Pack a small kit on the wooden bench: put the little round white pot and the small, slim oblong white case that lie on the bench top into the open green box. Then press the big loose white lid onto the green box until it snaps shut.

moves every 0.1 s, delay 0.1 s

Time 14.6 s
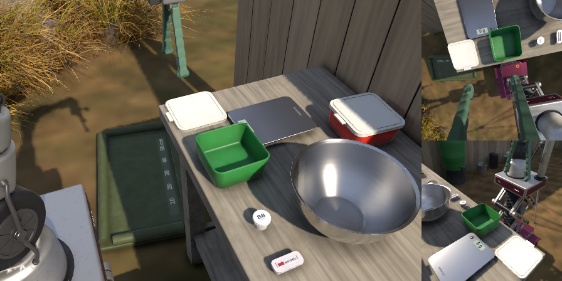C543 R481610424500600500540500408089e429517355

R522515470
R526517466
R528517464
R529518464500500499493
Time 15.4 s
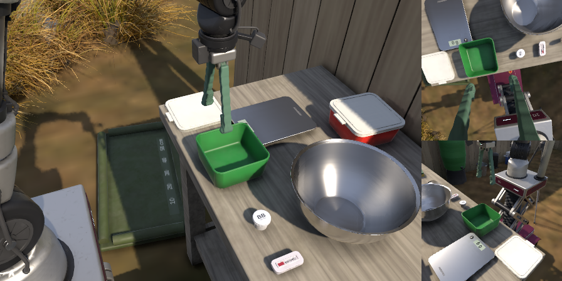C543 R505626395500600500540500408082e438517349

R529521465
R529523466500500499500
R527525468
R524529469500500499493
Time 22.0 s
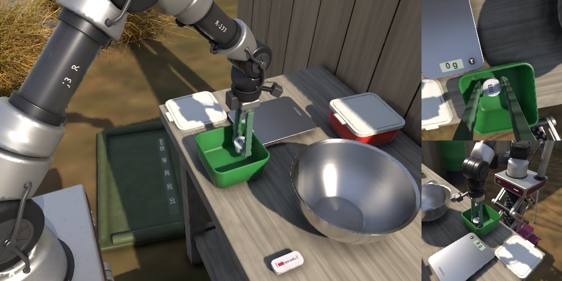C543 R519671421500600499539499408038e463545382

R498513498500500499516
R498506498
R499502499500500500500
R499499500
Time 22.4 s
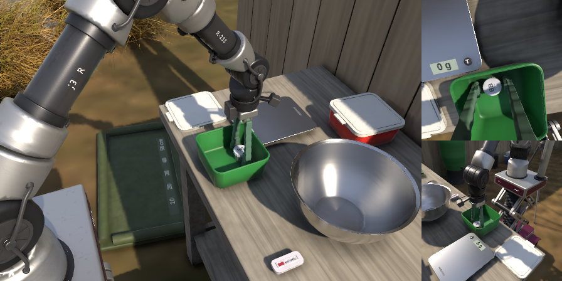C543 R519675421501600499539499408054e464547383

hold
hold
R498490499
R499480498
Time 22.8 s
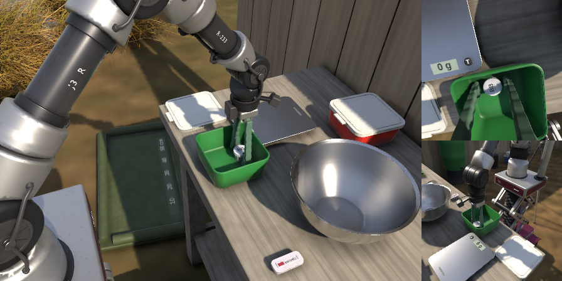C543 R519673421500600499539499408054e463546383

R498469498
R498460497
R500456490
R503458479
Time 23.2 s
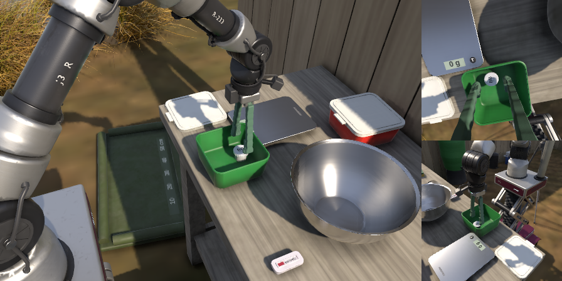C543 R519658419501600500539499408054e458538377

R508469465
R512483456
R512494451
R512499450
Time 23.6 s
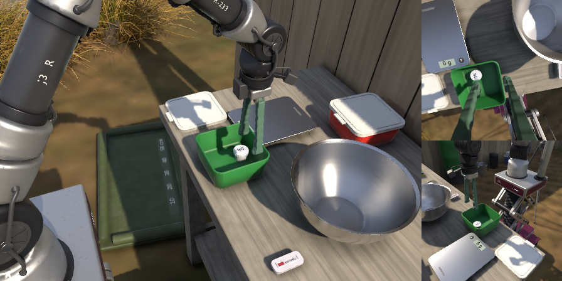C543 R524649402501600500539500408054e458531366

R512500449e520506489
R512500448500499500504
R511500449
R511499450
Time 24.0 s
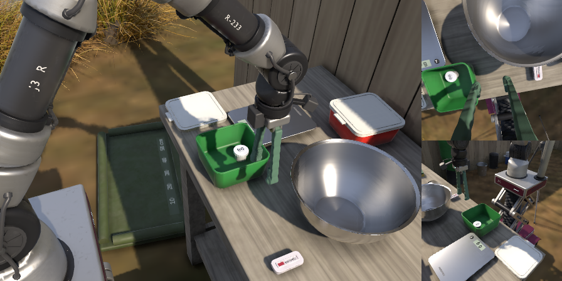C543 R530650380500600500540500408058e461528356

R512500450
R512503450
R512510451
R510516454
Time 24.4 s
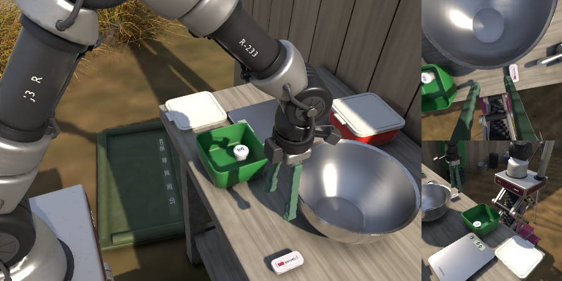C543 R535652358500600500540500408058e466528347

R507523462
R505526471
R503523481
R502516487
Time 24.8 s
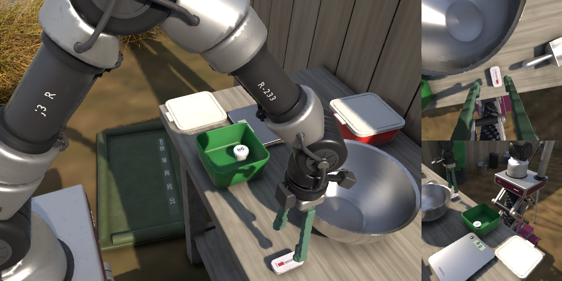C543 R538662345500600500540500408058e474532342

R500507493
hold
R499499500
hold
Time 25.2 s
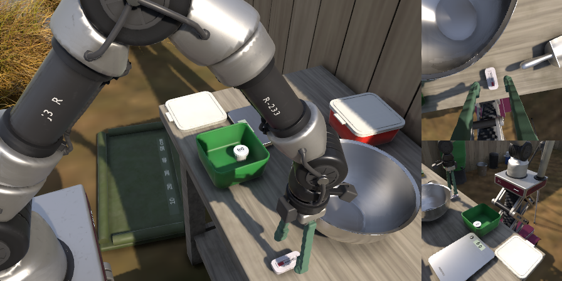C543 R539664343500600500540500408058e475533342

hold
hold
R499506500
R499514500500500500492
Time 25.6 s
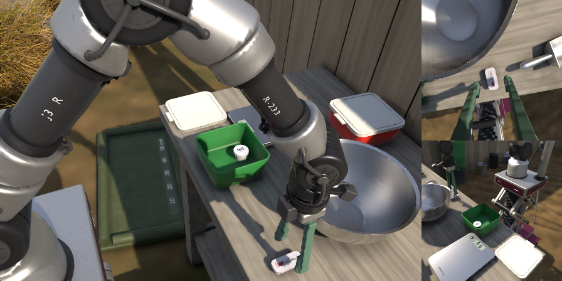C543 R539665344501600500540500408058e476534342

R499520500
R499521499
R499518499500500500500
R499514499
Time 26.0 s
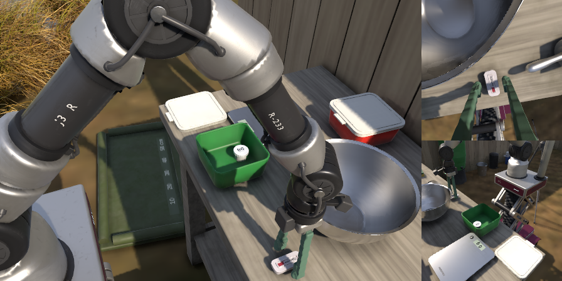C543 R539673344500600500540500408050e480537342

R499507499
hold
hold
R498499500500500500473
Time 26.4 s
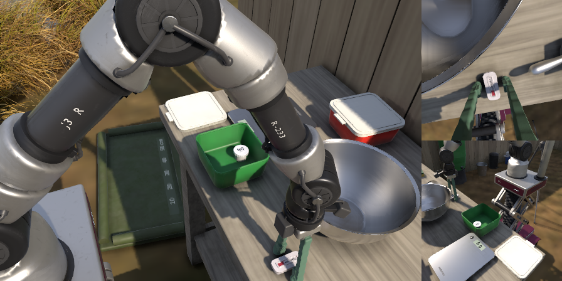C543 R539676343500600500540500408050e482540342

hold
hold
R499499499
hold
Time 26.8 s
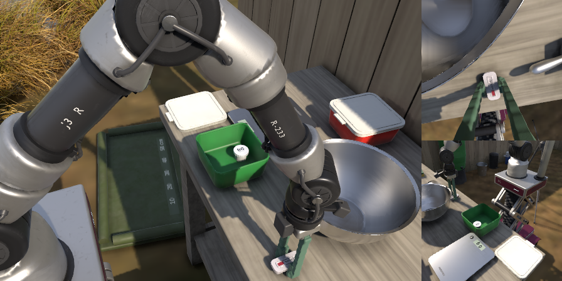C543 R539676344500600499540500408027e482540343

hold
R499491499500500500495
R499481499
R498469499
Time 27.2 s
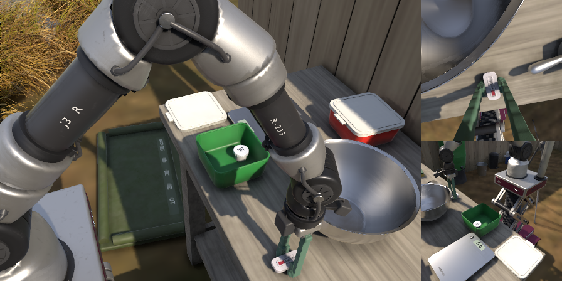C543 R539673344500600499540500408027e480538342

R498461500
R494456507
R490455516
R485464528
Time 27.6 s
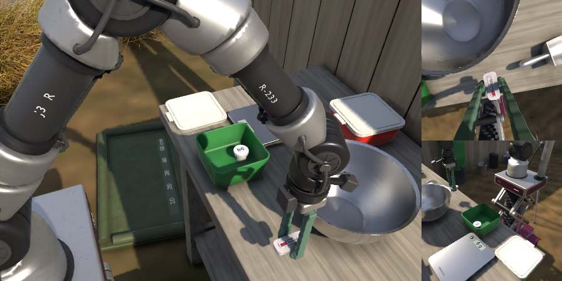C543 R537655347500600500540500408027e469529342

R481478539500500500500
R479491545e497506527
R479498546e500509529
R478500546
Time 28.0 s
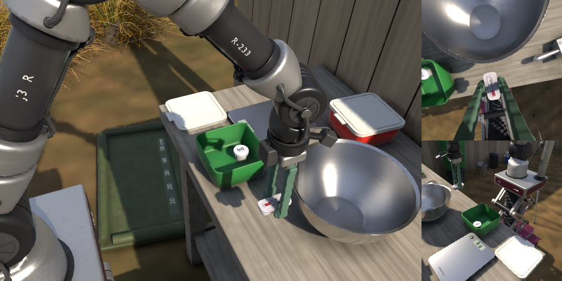C543 R529649365500600499540499408027e460526350

R478499546
R478500546
R477501546
R477501546
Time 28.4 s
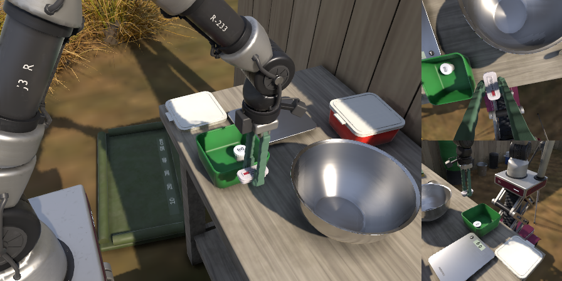C543 R520650386500600499540499408027e455526358

R478501545
R480504541
R483507535
R487508526
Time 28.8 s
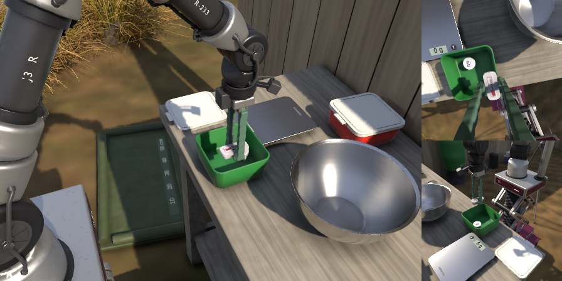C543 R512652404500600499540499408027e452528366

R491506517
R495503508
hold
hold
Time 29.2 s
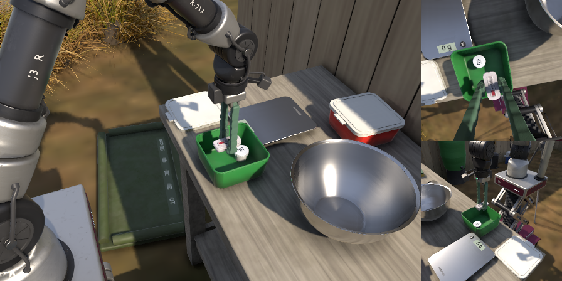C543 R509654409500600499540499408027e451529369

hold
hold
R498506500
R498515500
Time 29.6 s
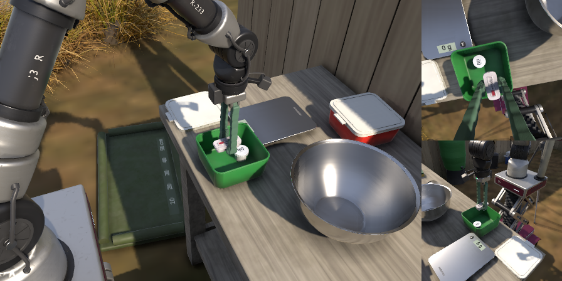C543 R509655409500600500540500408027e452530369

R498526500
R498533501
R497533501
R496529500
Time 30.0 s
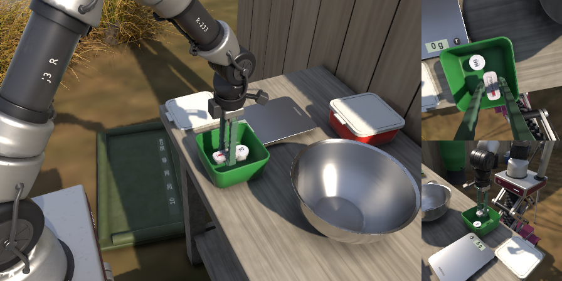C543 R509668409500600499540499408027e457536375

R496521499
R497514499500501499517
R498506499
R498501499500500500500
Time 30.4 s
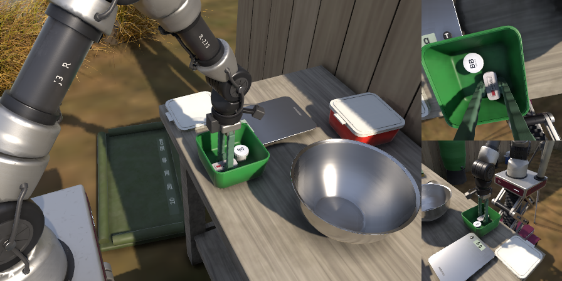C543 R508675409500600499539499408043e459539378

R499499499
hold
hold
R498490500
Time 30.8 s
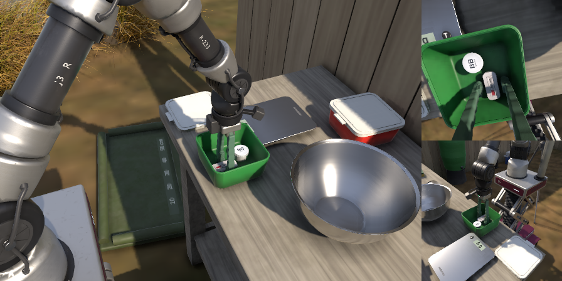C543 R508675409500600499539499408044e460539377

R498480500
R498469500
R497462501
R492457507
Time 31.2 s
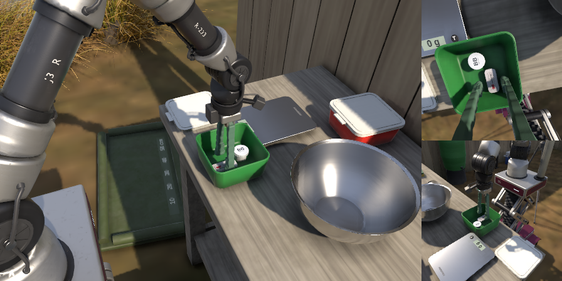C543 R508663409500600499539499408044e454533373

R486457516500500500508
R477469527
R469483536
R466494539
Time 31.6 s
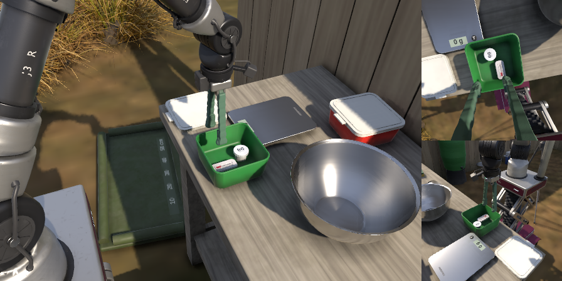C543 R499650420500600500539500408052e445528372

R465499539500500500507
R466501539e495517530
R467502539
R466502539
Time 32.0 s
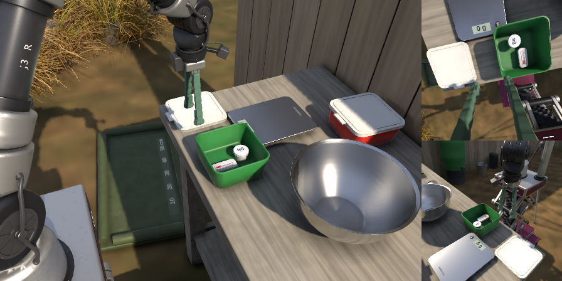C543 R485650438500600499539499408059e437531381

R465503537501499500507
R466510536
R470518534
R476525529
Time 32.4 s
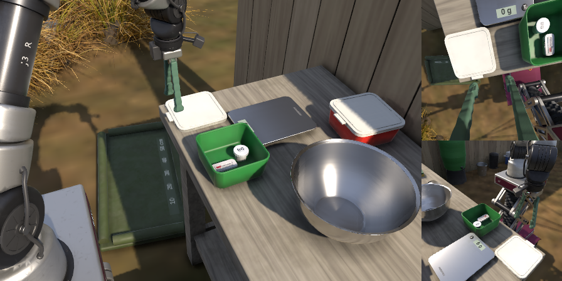C543 R471655454501600500540499408066e432537390

R482526522
R488522514
R492516509
R495509503
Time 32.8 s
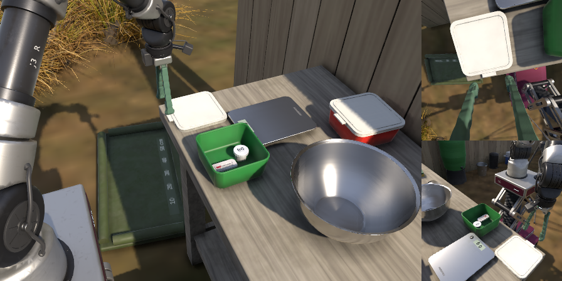C543 R465665461500600500540500408066e431544398

R498502500
hold
R499499499500500500500
hold
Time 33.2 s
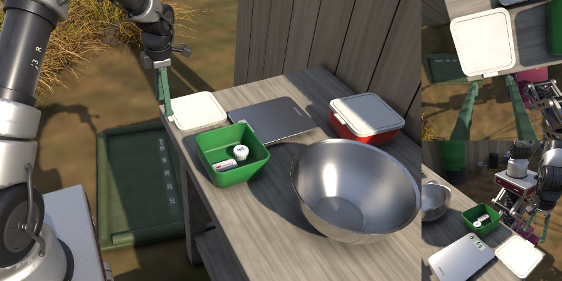C543 R465665461500600500540500408066e431545398

R499500500
R499506500500499500500
R500514500500499500492
R500519499500499500500
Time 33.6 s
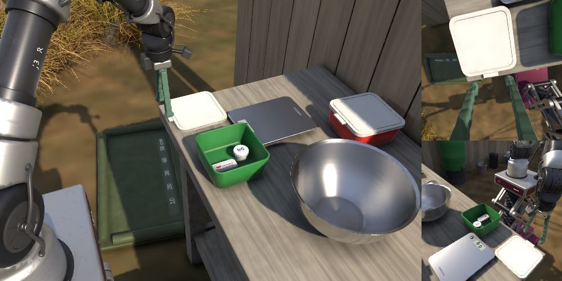C543 R465667461500600500541500409066e431545399

R499519499
R499516499
R499513500
R500507501
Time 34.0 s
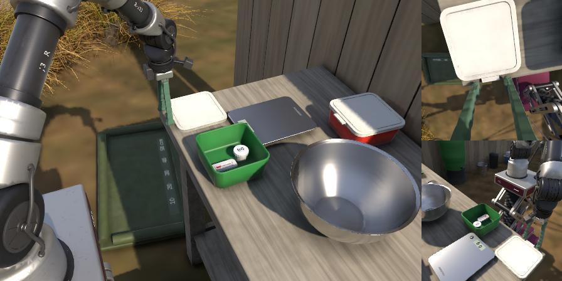C543 R466676461500600500541500409058e433550402

R501502502
R501500501
hold
hold
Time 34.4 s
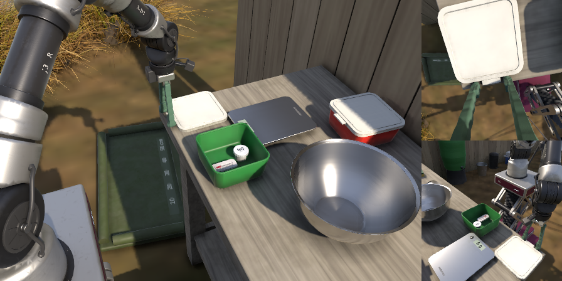C543 R467677462500600500541500409058e434551403

R498499499500500500460
R498499499500500500460
R499499499500500500460
hold
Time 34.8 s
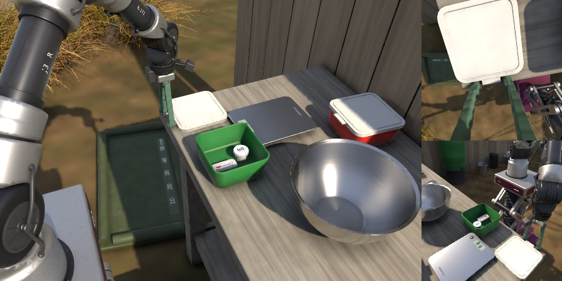C543 R466677462500600500541500409058e434551403

hold
R498500500500500500460
R498500500500500500490
R499499500500500500490
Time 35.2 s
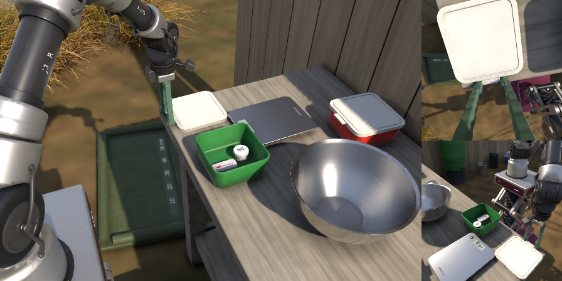C543 R467677462500600500541500409042e434551403

R499499499500500500490
hold
hold
hold
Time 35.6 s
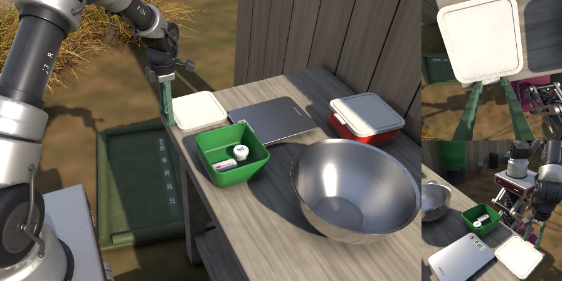C543 R467677462499600500541500409042e434551403

R498500500
hold
hold
hold
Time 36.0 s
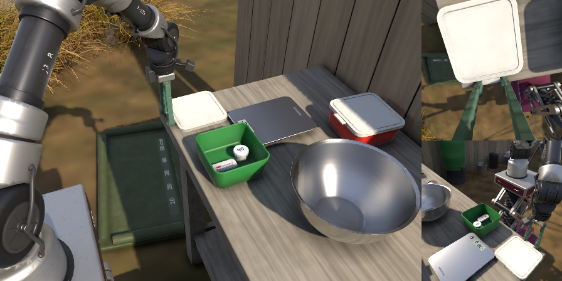C543 R467677462500600500541500409042e434551403

hold
R493498497
R488496495
R489487495
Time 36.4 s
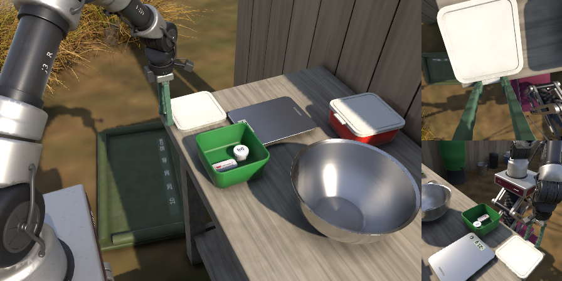C543 R464676461499600500541500409042e433550402

R494477497
R498465498
R499458498
R503456492
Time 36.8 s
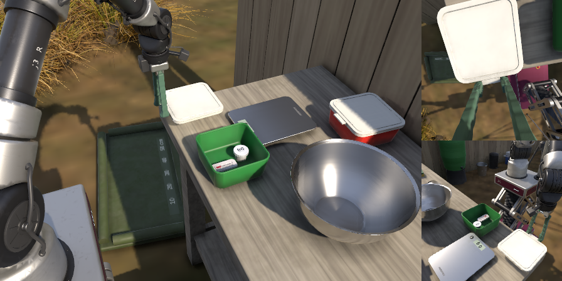C543 R463663460499600500541500409042e430542396

R508459483
R515473471
R521487461
R522495457499501499500
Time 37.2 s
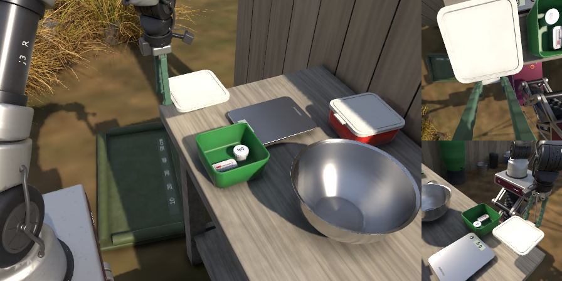C543 R470651449499600500541501409042e432533385

R521498456
R521499455e517497488
R521499455e518498489
R521499455e519499489
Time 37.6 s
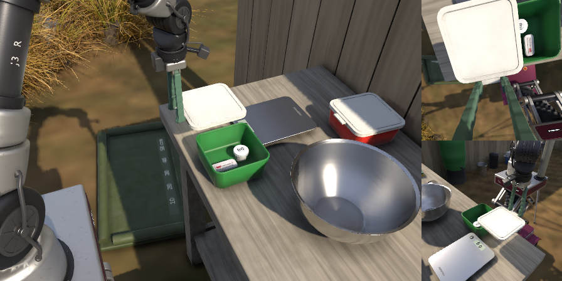C543 R479651430500600500541500409042e435527375

R521499456
R519500458
R517501462
R513503471
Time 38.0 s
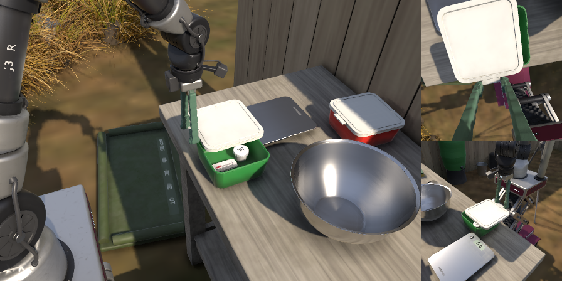C543 R488651412500600500540500409042e439523367

R508503480
R503501490
hold
R499499500
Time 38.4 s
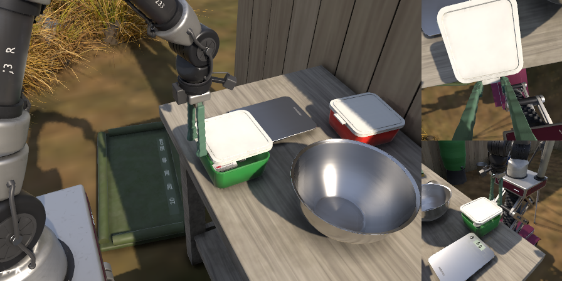C543 R491652406500600499540499409042e440523365

hold
hold
hold
R500503501497501502500
R500507503494501504500
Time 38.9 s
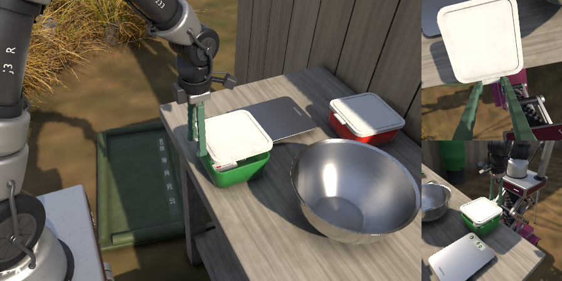C543 R491652406500600499540499408042e441524366

R500508504495501504500
R500507503497500502500
R499505500499500500500
R498505499
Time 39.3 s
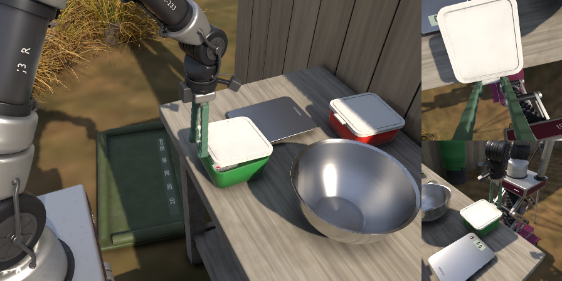C543 R492655408495600492540495408042e444527371

R498503498
R498501495
R497499493
R496499493
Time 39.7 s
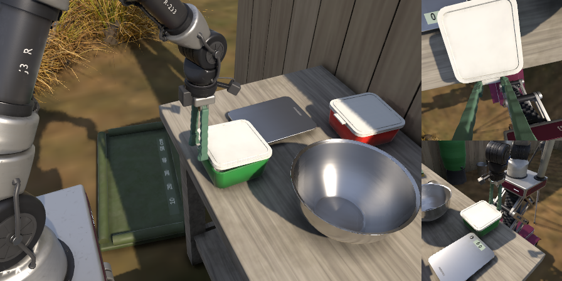C543 R491657407495600492539495408042e444527371

R497502495502500499500
R498505497504500498500
R498507499505500497500
R497507500505501497517
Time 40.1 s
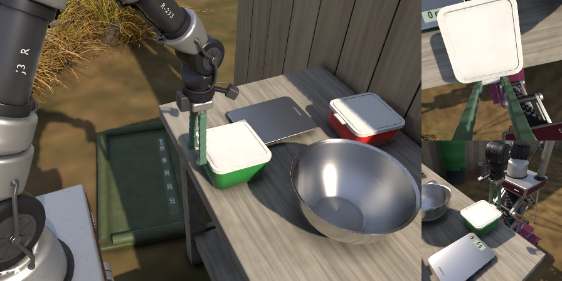C543 R491659405497600496540498408042e444526369

R497504500
R498500499501500499500
hold
R499499500
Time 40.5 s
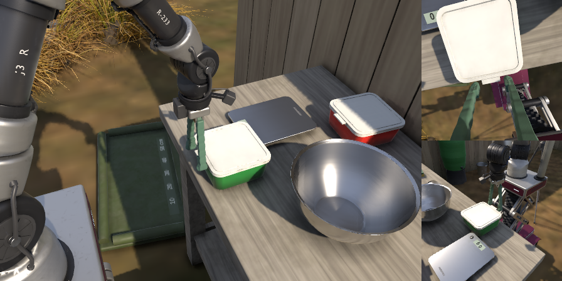C543 R490661405499600500539500408060e444526368

hold
hold
hold
R498491499
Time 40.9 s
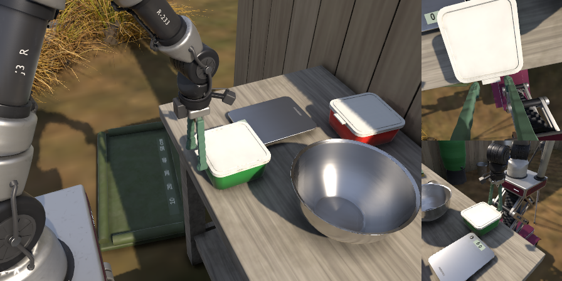C543 R491661405499600500539500408060e444526368

R500483499500500500477
R507478502
R517478506500500499460
R527487511500500499477
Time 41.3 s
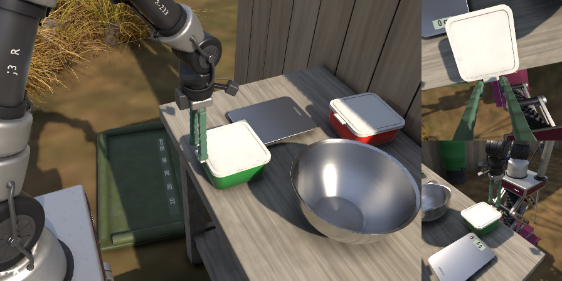C543 R494653406500600500539500408018e443524365

R533498514500499500482
R534505515
R530507513500500499500
R520508508
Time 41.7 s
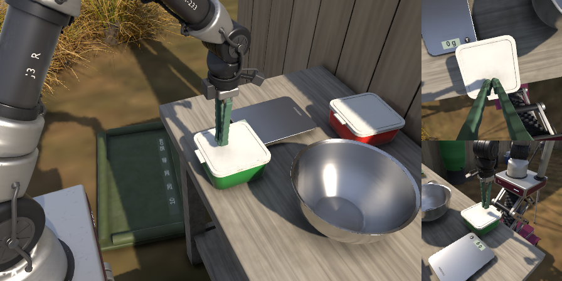C543 R507653412499600500540500408000e449529369

R511509504
R504506501
hold
hold
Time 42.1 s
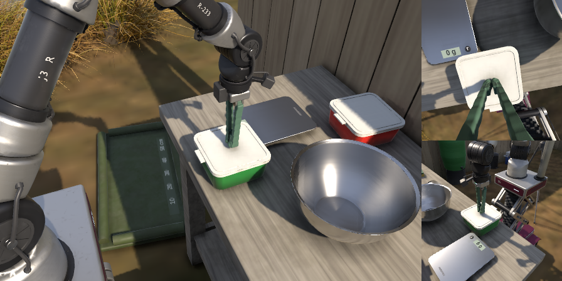C543 R512657414500600500540500408000e454533373

hold
R498500500
R498502501
R498503501
